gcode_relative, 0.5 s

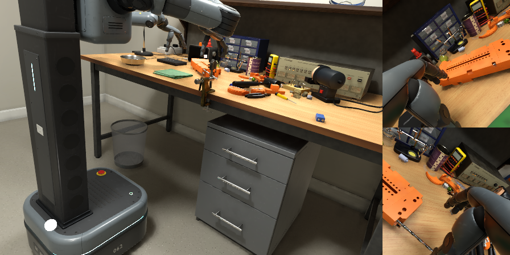R 616 -158 883, 1 -2 -100, 87 -50 2, 90, tips 17 -6 123, 28 100 125, 6 100 124, -17 97 121. L 635 103 875, 15 -8 -99, -96 22 -17, 96, tips 17 13 122, 29 -106 123, 6 -107 125, -18 -107 121. Camera -538 -928 1044, 74 55 -38, 62 -78 10

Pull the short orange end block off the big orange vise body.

T1 G91 G1 X14.2 Y24.4 Z-33.6 A0.0 B-0.3 C-6.4 S71.3
T1 M100 (thumb) -0.3 7.0 -0.1
T1 M100 (index) 0.2 -5.7 -0.2
T1 M100 (middle) 0.0 -6.2 0.0
T1 M100 (ring) -0.4 -5.6 0.0
T2 G91 G1 X64.0 Y5.3 Z-49.6 A-0.7 B-1.6 C-1.9 S96.0
